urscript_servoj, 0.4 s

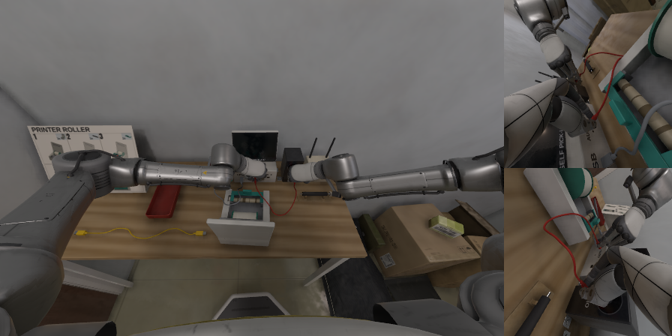R joints 60 70 -100 116 12 -14 20, 582 -212 930, 49 -5 -87, 9 100 0, 0, tips 17 39 134, 17 60 136, 7 48 68, -11 46 60. L joints 63 38 -85 109 43 -38 0, 592 -45 935, 37 -1 -93, 3 100 0, 0, tips 17 -40 134, 17 -60 136, 7 -49 68, -11 -47 60. Torso joints 824. Base. Head -3 48. Camera 135 -6 1521, 67 -3 -75, -5 -100 0
servoj([1.0545, 1.2302, -1.7388, 2.0294, 0.2012, -0.2462, 0.3509]) # right
rq_move(255) # right
set_thumb([0.017, 0.039, 0.134]) # right
set_index([0.017, 0.060, 0.136]) # right
set_middle([0.007, 0.048, 0.068]) # right
set_ring([-0.011, 0.046, 0.060]) # right
servoj([1.1024, 0.6586, -1.4800, 1.9015, 0.7535, -0.6692, 0.0044]) # left
rq_move(255) # left
set_thumb([0.017, -0.040, 0.134]) # left
set_index([0.017, -0.060, 0.136]) # left
set_middle([0.007, -0.049, 0.068]) # left
set_ring([-0.011, -0.047, 0.060]) # left
set_torso([0.824])
set_base([0.000, 0.000, 0.0000])
set_head([-0.0521, 0.8378])

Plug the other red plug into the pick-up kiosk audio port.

servoj([0.9761, 1.1797, -1.6941, 1.9425, 0.1567, -0.2053, 0.3221]) # right
set_thumb([0.021, 0.054, 0.129]) # right
set_index([0.020, 0.045, 0.130]) # right
servoj([1.0718, 0.6230, -1.4963, 1.8239, 0.7521, -0.6294, -0.0250]) # left
rq_move(254) # left
set_thumb([0.017, -0.048, 0.131]) # left
set_index([0.019, -0.052, 0.133]) # left
set_middle([0.007, -0.049, 0.067]) # left
set_base([0.000, 0.000, -0.0002])
